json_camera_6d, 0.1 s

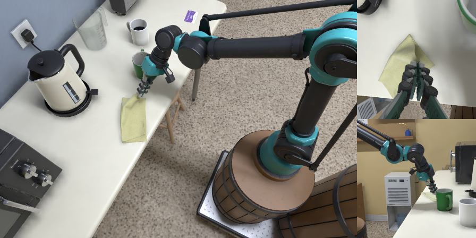R -146 -105 966, -45 63 63, 71 -16 68, 1. Camera 1766, 2 -46 -89
{"arm": {"position": [-0.146, -0.105, 0.966], "rotation": [-0.534, -0.756, 0.378, 0.713, -0.162, 0.683], "gripper": 0.001}}

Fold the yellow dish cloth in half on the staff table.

{"arm": {"position": [-0.138, -0.101, 0.988], "rotation": [-0.592, -0.719, 0.364, 0.636, -0.139, 0.759], "gripper": 0.002}}
